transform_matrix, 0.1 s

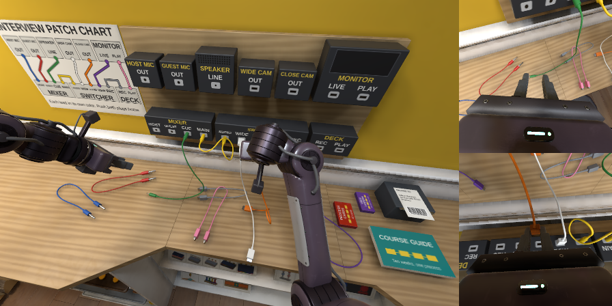R 553 -112 231, 60 -11 -79, 18 98 0, 19. L 550 294 226, 47 -33 -82, -57 -82 0, 28. Base. Head -2 44. Camera 137 -1 658, 72 -3 -70, -4 -100 0
right matrix: -0.775 0.184 0.604 0.553 0.144 0.983 -0.113 -0.112 -0.615 -0.001 -0.789 0.231; gripper: 0.019
left matrix: 0.675 -0.569 0.470 0.550 -0.466 -0.823 -0.326 0.294 0.572 0.001 -0.821 0.226; gripper: 0.028
base: 0.000 0.000 0.000
head: -0.042 0.768

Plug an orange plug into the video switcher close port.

right matrix: -0.773 0.206 0.600 0.574 0.163 0.979 -0.125 -0.109 -0.613 0.001 -0.790 0.243; gripper: 0.000
left matrix: 0.675 -0.569 0.470 0.550 -0.466 -0.822 -0.325 0.294 0.571 0.001 -0.821 0.226
